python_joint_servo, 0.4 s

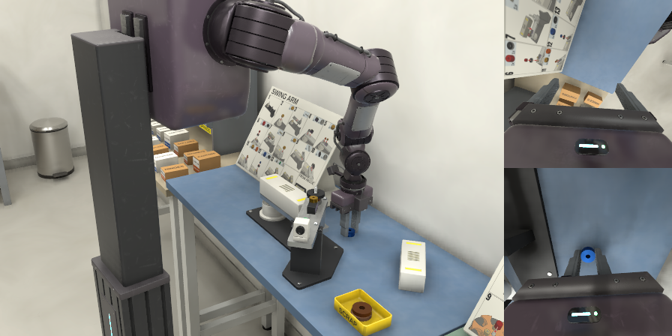R joints 71 3 -129 55 -47 4 -118, 492 -60 15, 0 0 -100, 100 -1 0, 26. L joints 99 76 -122 96 -67 0 -147, 418 447 207, -1 0 -100, -97 -24 1, 110. Torso joints 922. Base. Camera -475 -977 772, 53 75 -40, 82 -58 -1
right.servo_j([1.239, 0.049, -2.244, 0.960, -0.819, 0.077, -2.067])
right.gripper.move(0.026)
left.servo_j([1.731, 1.325, -2.130, 1.671, -1.167, -0.003, -2.567])
left.gripper.move(0.110)
torso.move(0.922)
base.move(0.000, 0.000, 0.000)

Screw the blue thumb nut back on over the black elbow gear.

right.servo_j([1.268, 0.070, -2.233, 1.010, -0.834, 0.067, -2.055])
right.gripper.move(0.000)
left.servo_j([1.731, 1.325, -2.130, 1.672, -1.167, -0.003, -2.567])
